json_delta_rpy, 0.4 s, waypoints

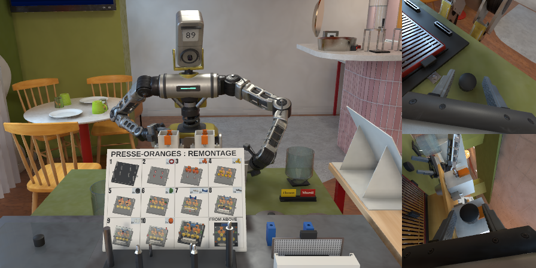R 278 -85 208, 64 75 13, 0 -17 99, 55. L 327 258 45, -66 -38 -64, -50 87 0, 59. Base. Camera 1909 116 762, -95 -3 -31, -3 100 -2

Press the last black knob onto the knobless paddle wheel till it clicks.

{"right": {"position": {"x": -20.0, "y": -0.5, "z": 0.0}, "rotation": {"roll": 0.0, "pitch": 0.4, "yaw": -0.1}, "grip": 0.51}, "left": {"position": {"x": -0.1, "y": 2.0, "z": -26.0}, "rotation": {"roll": -0.2, "pitch": -0.1, "yaw": 0.2}}, "base": {"forward": -0.2, "left": 0.0, "turn_left": 0.0}}
